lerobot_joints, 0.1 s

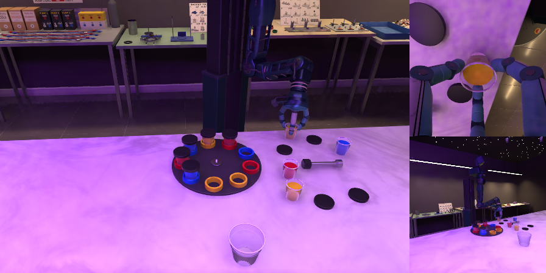R joints 8 -11 125 -30 -87 -134, 335 -93 49, 0 0 -100, -50 87 0, 45, tips 0 -31 153, 27 16 153, -26 15 153. Torso joints 812. Base. Camera 855 -1058 671, -62 57 -54, 68 73 0
{"j1.pos": 8.3, "j2.pos": -11.3, "j3.pos": 125.1, "j4.pos": -30.3, "j5.pos": -86.8, "j6.pos": -133.9, "grip.pos": 30, "thumb_x.pos": 0.0, "thumb_y.pos": -30.8, "thumb_z.pos": 153.0, "index_x.pos": 27.2, "index_y.pos": 15.7, "index_z.pos": 153.2, "middle_x.pos": -25.9, "middle_y.pos": 14.9, "middle_z.pos": 153.5, "t1.pos": 812.4, "forward.pos": 0.0, "left.pos": 0.0, "turn_left.pos": 0.0}

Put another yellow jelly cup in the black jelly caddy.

{"j1.pos": 8.3, "j2.pos": -11.3, "j3.pos": 125.1, "j4.pos": -30.4, "j5.pos": -86.7, "j6.pos": -133.9, "grip.pos": 19, "thumb_x.pos": 0.0, "thumb_y.pos": -18.5, "thumb_z.pos": 148.3, "index_x.pos": 11.9, "index_y.pos": 6.6, "index_z.pos": 146.5, "middle_x.pos": -11.7, "middle_y.pos": 6.9, "middle_z.pos": 146.7, "t1.pos": 812.5, "forward.pos": 0.0, "left.pos": 0.0, "turn_left.pos": 0.0}
